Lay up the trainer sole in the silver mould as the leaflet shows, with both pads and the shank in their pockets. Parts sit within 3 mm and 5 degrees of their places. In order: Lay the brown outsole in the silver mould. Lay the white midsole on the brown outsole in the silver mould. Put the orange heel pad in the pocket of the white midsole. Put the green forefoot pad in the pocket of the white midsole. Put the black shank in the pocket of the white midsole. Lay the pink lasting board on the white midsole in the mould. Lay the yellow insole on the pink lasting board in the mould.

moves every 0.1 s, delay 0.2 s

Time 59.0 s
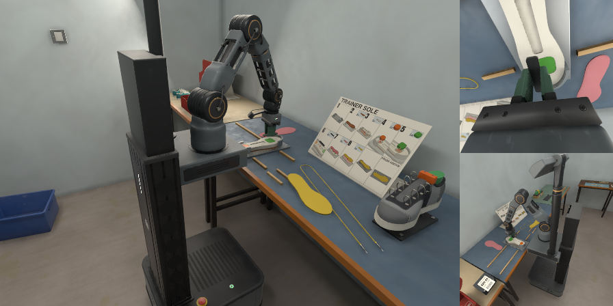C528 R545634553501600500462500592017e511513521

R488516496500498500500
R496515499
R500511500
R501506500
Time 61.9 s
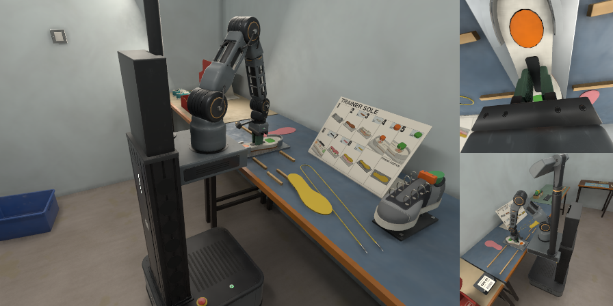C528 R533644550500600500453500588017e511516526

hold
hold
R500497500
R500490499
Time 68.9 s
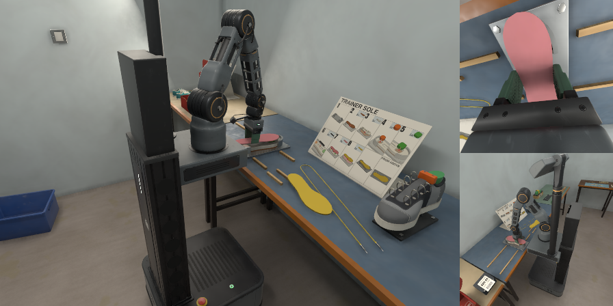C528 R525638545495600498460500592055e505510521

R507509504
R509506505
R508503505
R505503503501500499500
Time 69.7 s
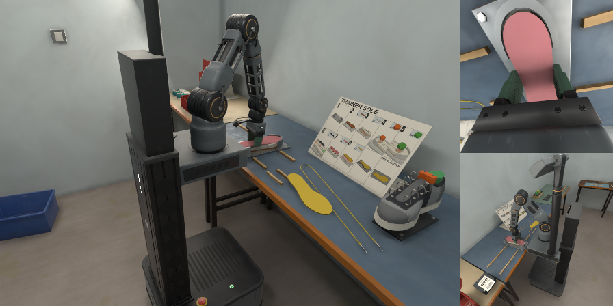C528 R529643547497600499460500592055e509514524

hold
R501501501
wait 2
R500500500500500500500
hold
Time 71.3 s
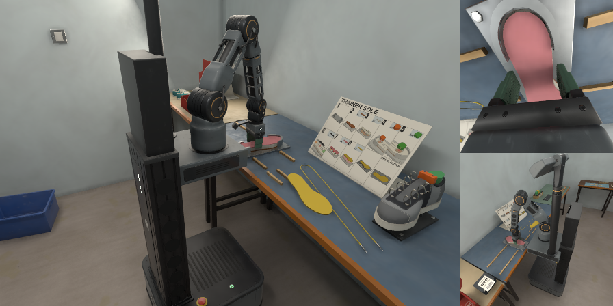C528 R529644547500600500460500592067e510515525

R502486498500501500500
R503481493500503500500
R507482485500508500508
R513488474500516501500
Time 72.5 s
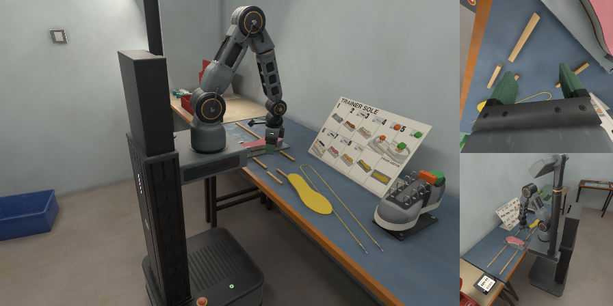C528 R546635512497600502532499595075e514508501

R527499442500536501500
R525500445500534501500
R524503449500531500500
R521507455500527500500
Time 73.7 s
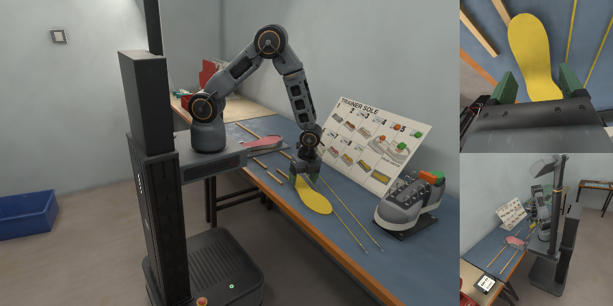C528 R568645465499600506597500523075e530521473

hold
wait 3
R500506499501500498500
R499511498501501497500
R499511498501501498500
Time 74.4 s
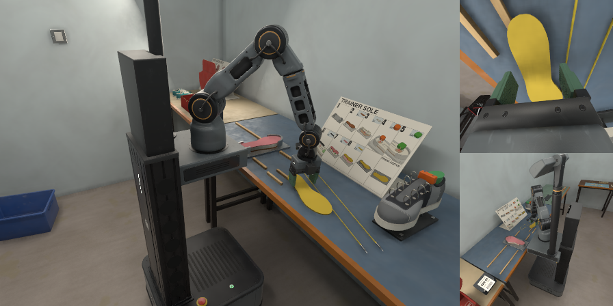C528 R568646465500600506597499524075e530521474

R500508500500500499460
R500505500500500500460
R500503500500500500460
hold
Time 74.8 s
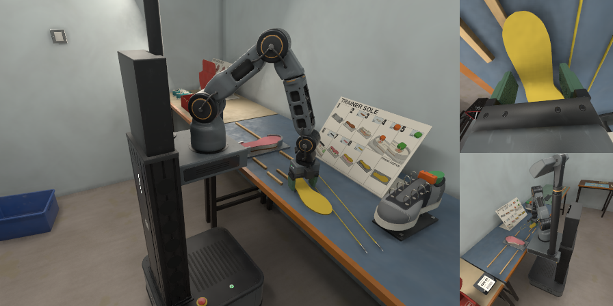C528 R568650464502600507597496523075e532523472

hold
R500499500500500500460
R500499500500500500460
R500500500500500500490
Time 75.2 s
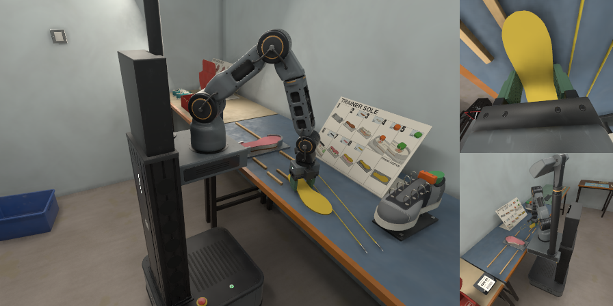C528 R568651464502600507597496523056e533524472

R500500501500500500490
R500500500500500500490
R500500500
hold
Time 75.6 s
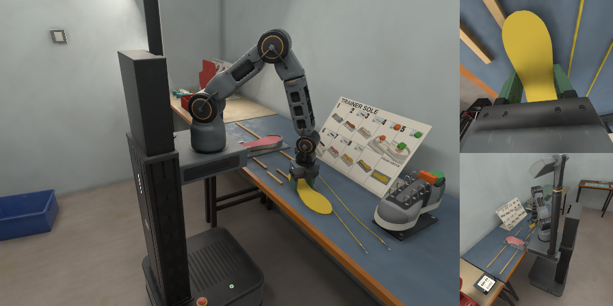C528 R568650464502600507597496523055e533524472

hold
hold
hold
R500492500
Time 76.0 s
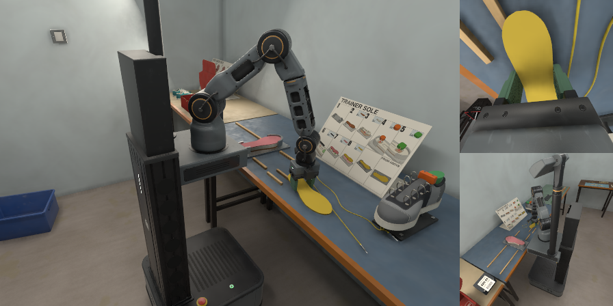C528 R568650464502600507597496523055e533524472

R499483500
R498472502500498500500
R496466506500496500500
R492469516500490501500
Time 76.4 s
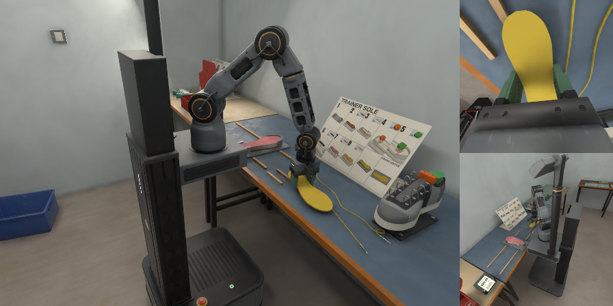C528 R568646464502600507597496523055e531522473

R485477528500483501500
R479487543499474501500
R473494553499468500500
R471499557500465500500
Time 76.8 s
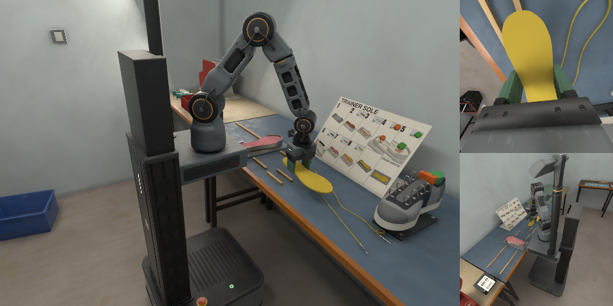C528 R563634473501600507591497541055e521512478

R470500558500464501500
R470498560500463501500
R469497561500463500500
R469497561500462500500
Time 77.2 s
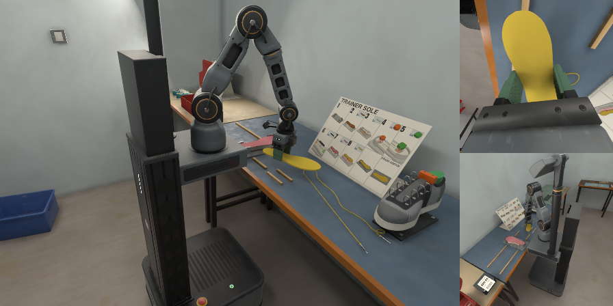C528 R551633497497600504559498581055e515508491

R469498560500463500500
R470499558500465500500
R472500555500467500500
R476501547500471500500
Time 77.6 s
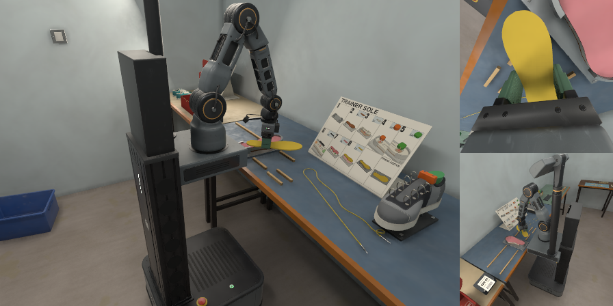C528 R537632523496600501508500600055e508506504

R480502538500476500500
R485504529501482501500
R489506522501487501500
R495510513500492500500
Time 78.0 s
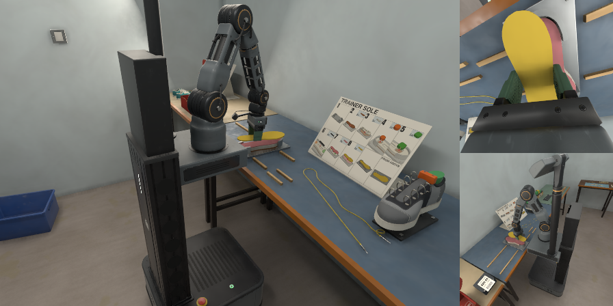C528 R527632541497600498469501595055e503506514

R498513505
R500512501
R500508500
hold
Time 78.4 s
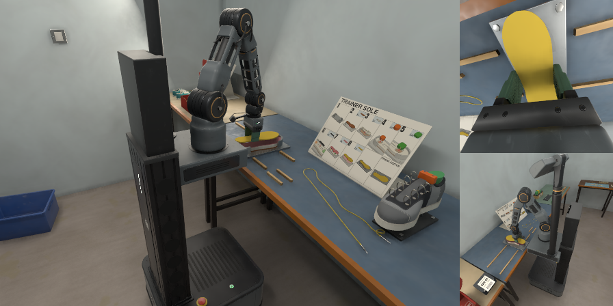C528 R525637545497600498460501591055e504509520

hold
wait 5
R501503499
R502506499
R505507502
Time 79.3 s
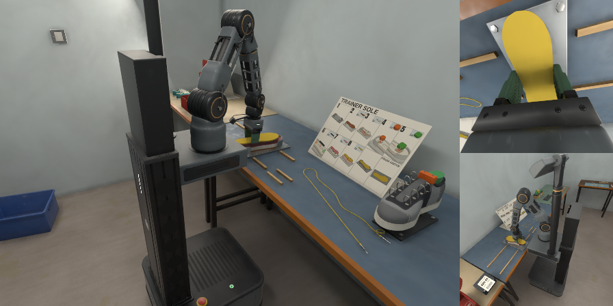C528 R525638545497600498460500592055e505510521

R507507504
R508505505
R508503504
R505502502501500499500
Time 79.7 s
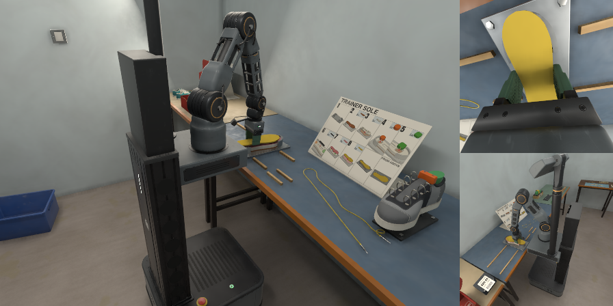C528 R527641546497600498460500592055e507512523

R502503501
R501505500501500498500
R501505500501500497500
R500503501501500498500
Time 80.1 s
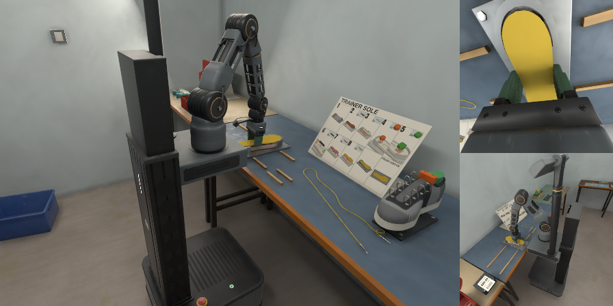C528 R529642547498600499460500592055e509514524

R500501501
hold
hold
R501501500501500500515
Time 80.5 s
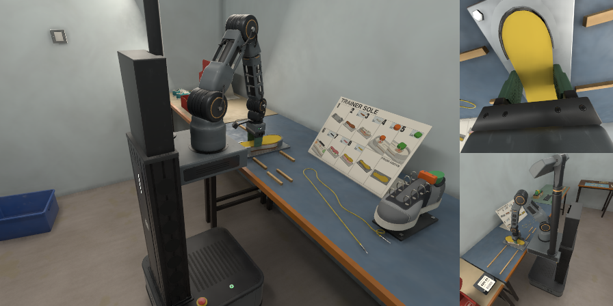C528 R529643547500600500460500592055e509514525

R501501500500500500512
hold
hold
hold
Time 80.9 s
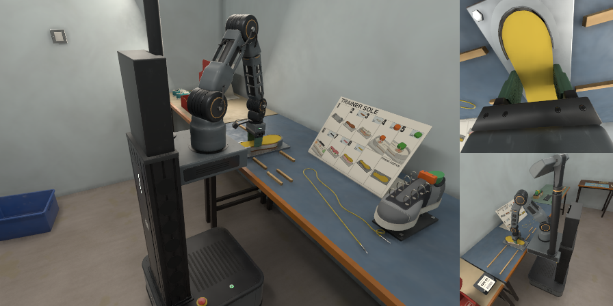C528 R529643547500600500460500592055e509514525

hold
R500495500
R500487500
R496475497500500500517
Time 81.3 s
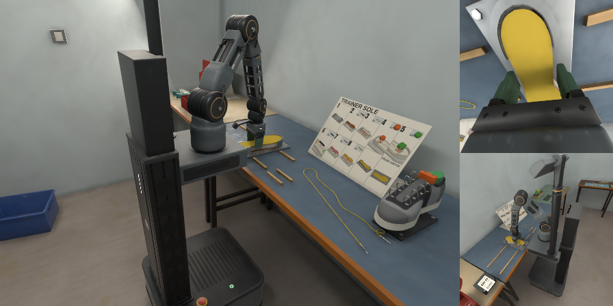C528 R529644547500600500460500592067e509514525

R488462492
R481456489
R477458488
R480468490
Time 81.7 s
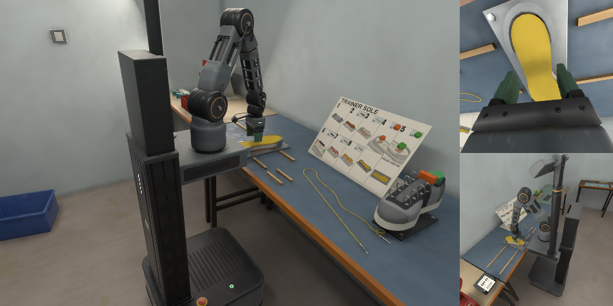C528 R527633546500600500460500592067e502508517

R486480493
R492489496
R496496498
hold
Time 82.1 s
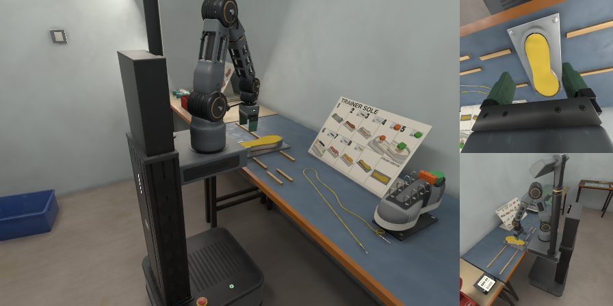C528 R519619542501600500460500592084e489500503

hold
hold
hold
hold
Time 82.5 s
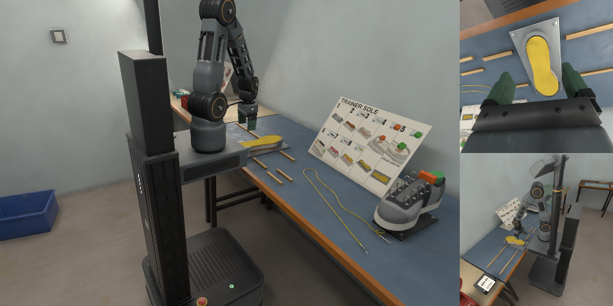C528 R518618541500600500460500592084e487500502

hold
hold
hold
hold
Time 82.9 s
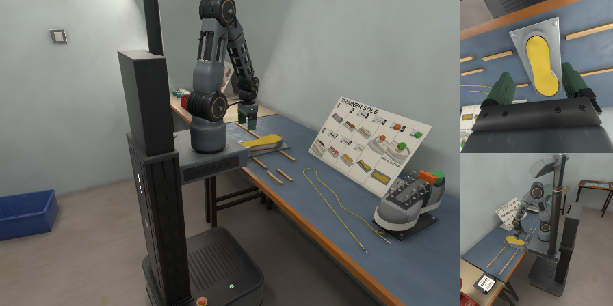C528 R518618541500600500460500592084e487500502

hold
hold
hold
hold
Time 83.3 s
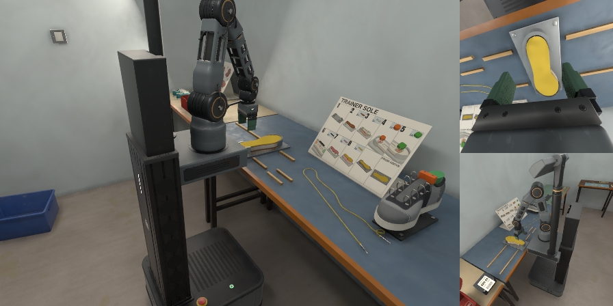C528 R518618541500600500460500592084e487500502

done
